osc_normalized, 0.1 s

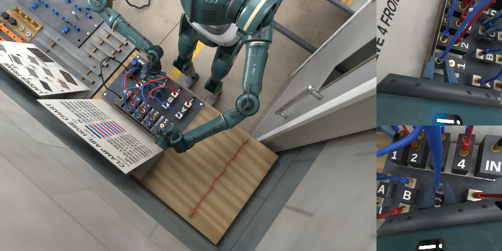R 446 -18 62, 57 24 -79, 39 -92 0, 21. L 576 135 81, 3 -62 -79, -100 -4 0, 21. Base. Camera 641 366 1208, -15 -12 -98, -62 79 0

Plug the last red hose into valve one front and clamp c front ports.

[0.000, 0.000, 0.000, 0.000, 0.000, 0.000, 0.62, 0.000, 0.000, 0.000, 0.000, 0.000, 0.000, 0.62, 0.000, 0.000, 0.000]
